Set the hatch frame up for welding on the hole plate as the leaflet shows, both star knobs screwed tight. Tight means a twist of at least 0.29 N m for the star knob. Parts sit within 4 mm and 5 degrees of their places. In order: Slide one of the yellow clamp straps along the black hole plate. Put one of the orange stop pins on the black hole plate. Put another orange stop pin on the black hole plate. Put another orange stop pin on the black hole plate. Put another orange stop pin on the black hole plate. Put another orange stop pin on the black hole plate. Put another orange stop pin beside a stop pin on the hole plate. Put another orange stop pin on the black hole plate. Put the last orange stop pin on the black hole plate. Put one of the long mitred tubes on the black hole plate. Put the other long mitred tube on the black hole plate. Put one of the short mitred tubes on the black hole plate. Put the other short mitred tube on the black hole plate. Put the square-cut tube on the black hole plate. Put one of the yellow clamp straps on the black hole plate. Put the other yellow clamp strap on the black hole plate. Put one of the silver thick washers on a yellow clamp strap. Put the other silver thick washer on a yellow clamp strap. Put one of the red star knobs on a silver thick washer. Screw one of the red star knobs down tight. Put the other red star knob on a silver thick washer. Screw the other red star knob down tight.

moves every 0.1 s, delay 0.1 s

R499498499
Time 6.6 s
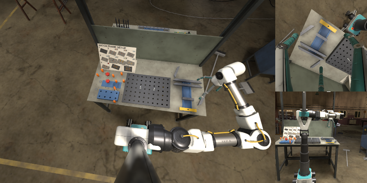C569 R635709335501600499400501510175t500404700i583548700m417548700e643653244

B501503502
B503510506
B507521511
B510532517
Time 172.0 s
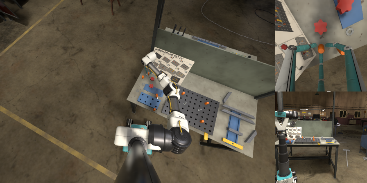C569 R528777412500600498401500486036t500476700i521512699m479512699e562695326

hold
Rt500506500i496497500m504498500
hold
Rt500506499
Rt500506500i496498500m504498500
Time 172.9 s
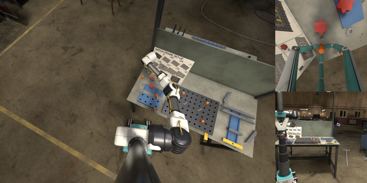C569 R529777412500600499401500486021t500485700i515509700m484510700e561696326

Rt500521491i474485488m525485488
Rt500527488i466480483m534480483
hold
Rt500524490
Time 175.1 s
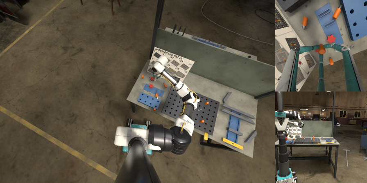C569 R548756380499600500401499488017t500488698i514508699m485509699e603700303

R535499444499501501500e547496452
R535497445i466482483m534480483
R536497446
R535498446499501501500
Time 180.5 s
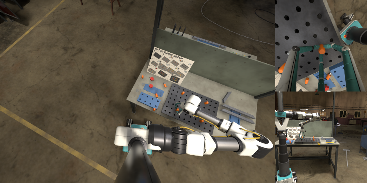C569 R595769305494600499401494491017t500488698i513508699m485509699e643653236

R498504499
R499504499i464484482m537483481
R499505499
R499505499
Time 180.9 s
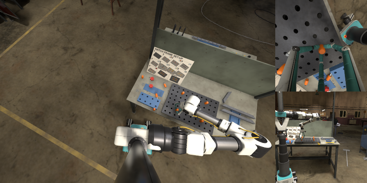C569 R595770305495600499401494491017t500488698i513508699m485509699e643654236

R499504499
R498503500
hold
R498502500
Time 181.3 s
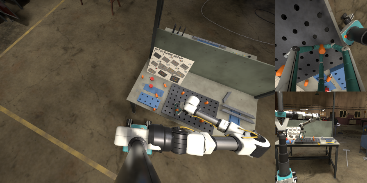C569 R595772305495600499401494491017t500488698i513508699m486509699e643656237

R499503500
hold
R499498500
hold
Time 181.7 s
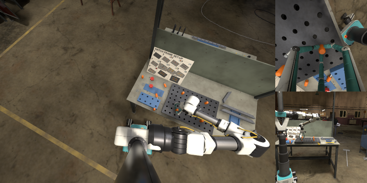C569 R596772305495600499401495491017t500488698i513508699m486510698e643656237

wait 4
R498499499t500511497i479491492m521490492
Rt500501500i498499500m502499500
Rt500499500i501500500m499500500
Rt500499500i501501500m499501500
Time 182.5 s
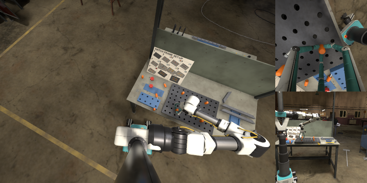C569 R595772305495600499401495491020t500487699i514509699m485510699e643656237

Rt500498499i501501499m499501499
Ri501501500m499501500
Rt500490500i507504500m493504500
Rt500489501i508504500m492504500
Ri506503500m495502500
Rt500496501
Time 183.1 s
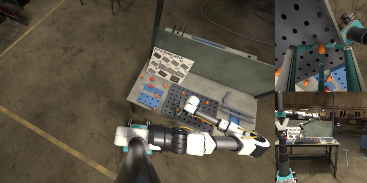C569 R595772305494600499401494491039t500475699i522513699m477514699e643656237

hold
hold
R499498499
R499492499e500488499
R499483499e500479499
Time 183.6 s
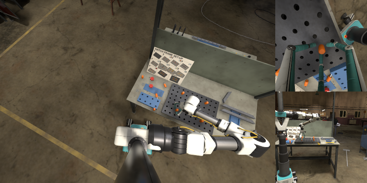C569 R595772305494600499401494491041t500473700i523513699m477514699e643656237

R499473499e500469499
R499468499e500465499
R499465499e500462499
R499467499e500464499
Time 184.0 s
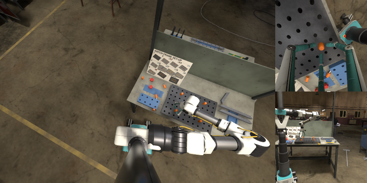C569 R596772305495600499401494491041t500473700i523513699m477514699e643657237

R498473499e500470499
R498482499
hold
hold
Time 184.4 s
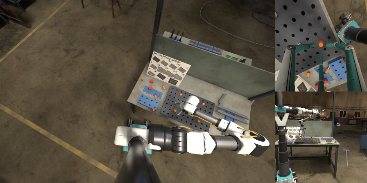C569 R596773305494600499401494491041t500473700i523513699m477514699e643656238

hold
R492498502
R483498506499500499500
R472500510497499498500
R464501514496498498500t500501500m499500501
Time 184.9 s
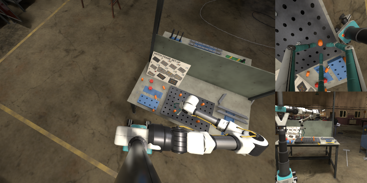C569 R594773306495600498401495491041t500473700i523513699m477514699e643658238

R458501515496498498500m500500501
R455500515495498497500e482571524
R453500514495498497500
R453501513495497497500
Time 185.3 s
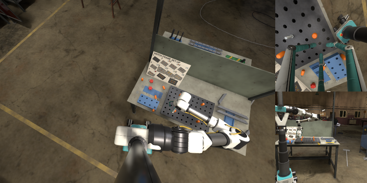C569 R580773311497600493401496489041t500474700i523513699m476514700e637686246

R453502510
R453503505498498498500
R452504499
R452504494501499498500
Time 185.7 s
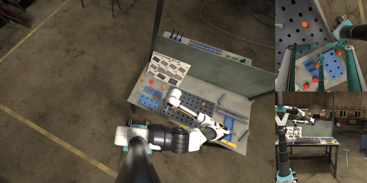C569 R567774314499599489401498487041t500474700i523513699m477514700e630699254

R451505492502500499500
R452506490503500499500
R456508489503500500500
R462509488503500500500
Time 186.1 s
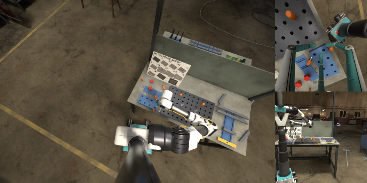C569 R552776312501600491401500486041t500474700i523513699m477514700e622711260

R470510489504500500500
R478511490504500500500
R484510492504500500500
R489508493503500500500
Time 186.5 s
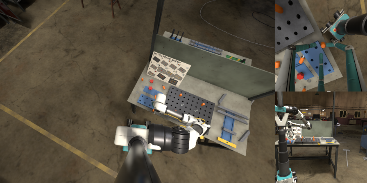C569 R542779309501600494401500486041t500474700i523513699m477514700e616718260

hold
hold
R498499499501500500500
hold
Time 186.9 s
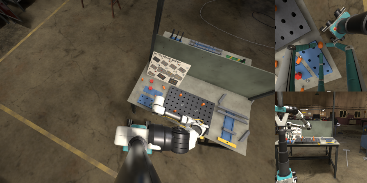C569 R539782308501600497401501486041t500474700i523513699m477514700e614720259

hold
hold
R499506501501500500500t500502500i498499500m503498499
R499513502502500501500t500507498i493496498m509495497
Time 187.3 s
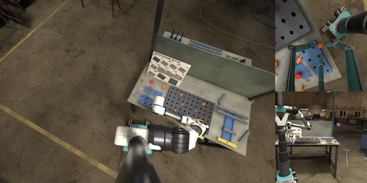C569 R539782308501600497401501486041t500474700i523513699m477514700e614720259

R500519501t500501499i499500500m502499499
R501522500t500505499i494496499m507496499
R501522499t500497502i502501502m496502502
R500521499t500498501
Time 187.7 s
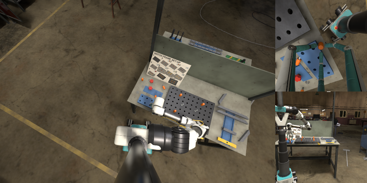C569 R540788309500600499401500486028t500479698i518511698m483510698e615720257

R499517500t500497501i503502501
R499513500
R499508500
hold
